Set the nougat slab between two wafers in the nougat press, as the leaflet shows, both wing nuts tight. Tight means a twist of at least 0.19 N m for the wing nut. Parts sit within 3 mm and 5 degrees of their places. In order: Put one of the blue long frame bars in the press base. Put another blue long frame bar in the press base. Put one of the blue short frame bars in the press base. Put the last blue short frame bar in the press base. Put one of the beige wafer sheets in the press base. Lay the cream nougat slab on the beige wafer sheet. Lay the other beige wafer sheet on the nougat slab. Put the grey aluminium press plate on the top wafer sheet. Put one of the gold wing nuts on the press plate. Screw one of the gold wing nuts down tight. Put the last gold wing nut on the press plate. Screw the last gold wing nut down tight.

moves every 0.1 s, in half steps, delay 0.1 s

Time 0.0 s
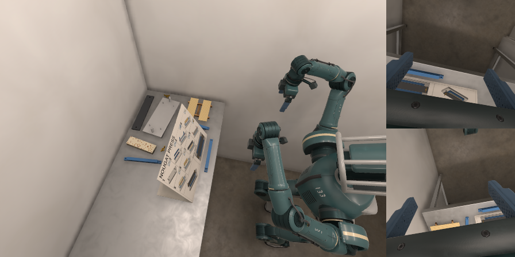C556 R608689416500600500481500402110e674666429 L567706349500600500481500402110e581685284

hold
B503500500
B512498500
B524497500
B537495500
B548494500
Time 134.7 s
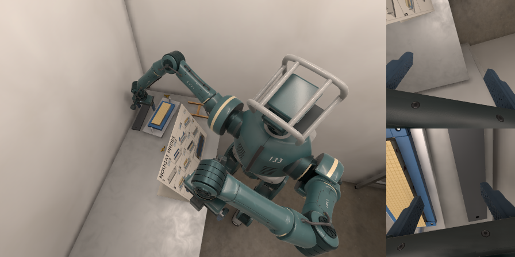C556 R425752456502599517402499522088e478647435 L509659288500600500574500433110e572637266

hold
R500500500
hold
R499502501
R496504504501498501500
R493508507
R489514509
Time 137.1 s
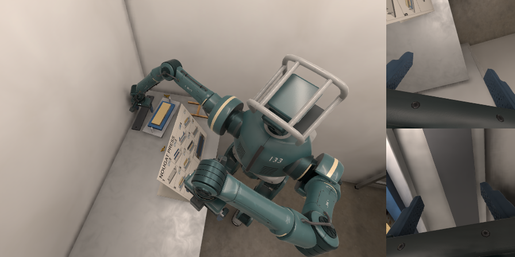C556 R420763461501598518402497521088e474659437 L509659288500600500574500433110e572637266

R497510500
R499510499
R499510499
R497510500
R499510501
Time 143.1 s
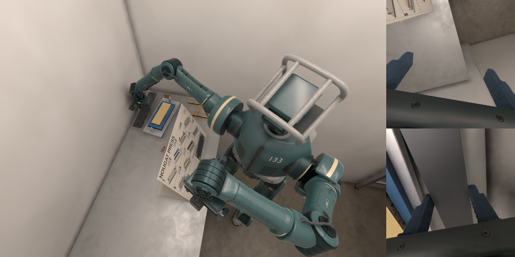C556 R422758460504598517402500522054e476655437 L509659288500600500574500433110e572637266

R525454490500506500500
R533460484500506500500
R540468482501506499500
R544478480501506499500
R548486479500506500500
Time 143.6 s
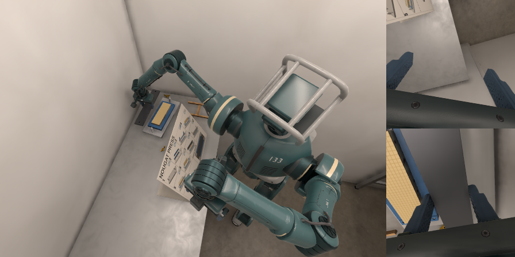C556 R431749457505598517404500527054e480643434 L509659288500600500574500433110e572637266

R548494479499506499500e512464484
R548496482499506499500
R550498483500506500500
R551500481500506500500
R547500483
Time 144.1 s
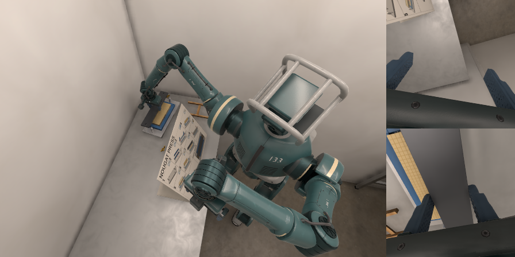C556 R444749452505598516405500532054e483634430 L509659288500600500574500433110e572637266

R536500487501504499500
R525498490
R518498492
R511496497
hold
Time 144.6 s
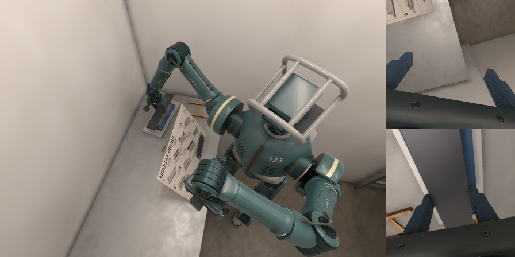C556 R450749450506598517406500534054e484632428 L509659288500600500574500433110e572637266

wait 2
R499500499499500501500
R497502500
R497504500
R497504500
hold
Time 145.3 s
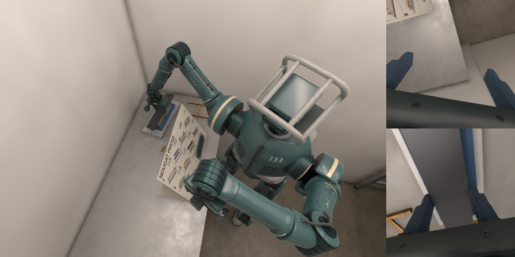C556 R450750450506599516406500534054e484633429 L509659288500600500574500433110e572637266

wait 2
R500498500
R500500500
hold
R500500500
R500500500
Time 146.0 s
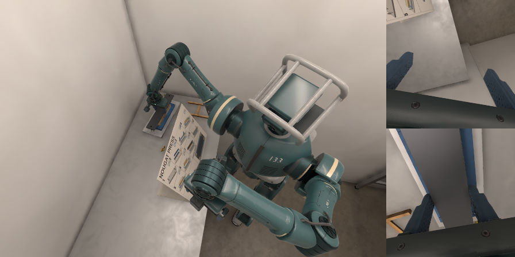C556 R449751450506598516406500534054e484633429 L509659288500600500574500433110e572637266

R500500500
R500500500
R499500499
R499500499
R499500499
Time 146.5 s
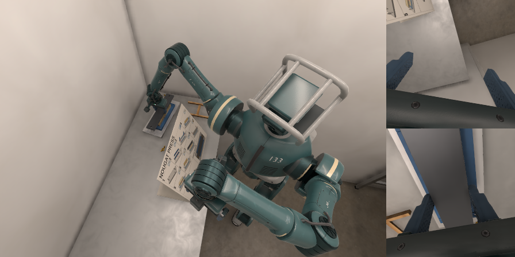C556 R449752450506598516406500534054e483634429 L509659288500600500574500433110e572637266

R500502500
R500502500
R500502500
R500502500
R500504500
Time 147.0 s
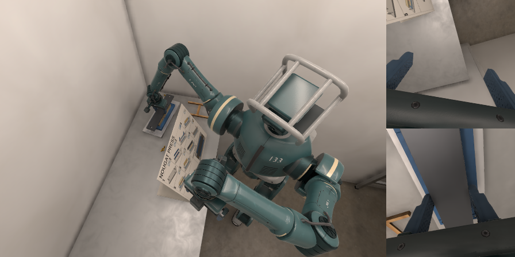C556 R449753450506598516406500534054e483634429 L509659288500600500574500433110e572637266

R500504500
R499504499
R500504500
R499504501
R499504501
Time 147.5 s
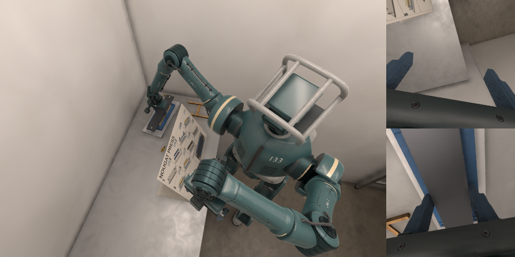C556 R449755450506598516406500534054e482636430 L509659288500600500574500433110e572637266

R500502500
R500502500
R500502500
R499502499
hold
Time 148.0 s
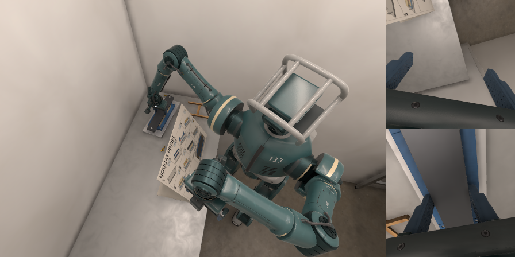C556 R449756450506598516406500534054e481636430 L509659288500600500574500433110e572637266

R500502500
hold
R499498499
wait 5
R500500500500500500514
R500500500500500500508
hold
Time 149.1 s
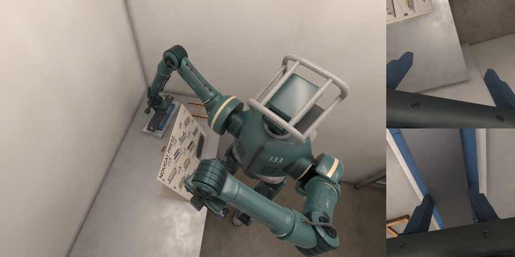C556 R449756450506598516406500534063e481636430 L509659288500600500574500433110e572637266

hold
R500500500
R500498500
R500492500
R501484499
R500478497
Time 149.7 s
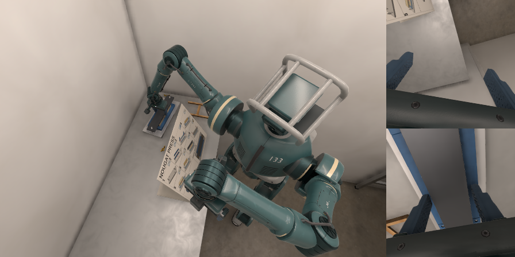C556 R449755450506598516406500534062e482635429 L509659288500600500574500433110e572637266

R500476494
R497476495
R497478495
R497482495
hold
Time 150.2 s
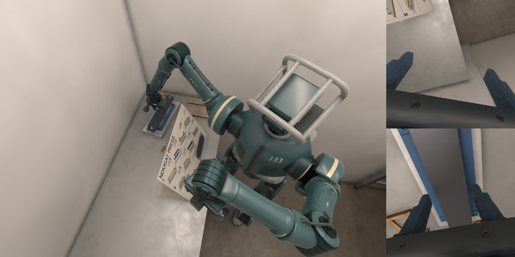C556 R449748448506598516406500534062e485631428 L509659288500600500574500433110e572637266

hold
hold
R498500493499496501494
R496498486496488502500
R494494473494480500500
